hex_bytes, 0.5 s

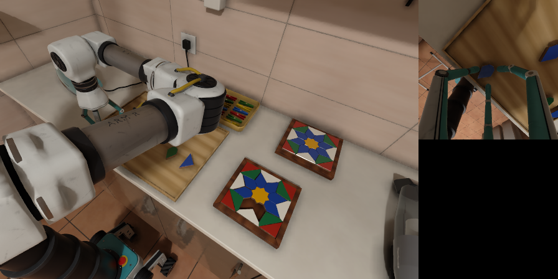R -324 551 471, 0 100 -1, 97 0 -22, 49, tips 0 -31 199, 27 15 200, -27 16 200. Base. Camera 598, 4 76 64, 100 -5 0

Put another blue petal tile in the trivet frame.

8067F681E800800800B79800800800800800800800800800800800800
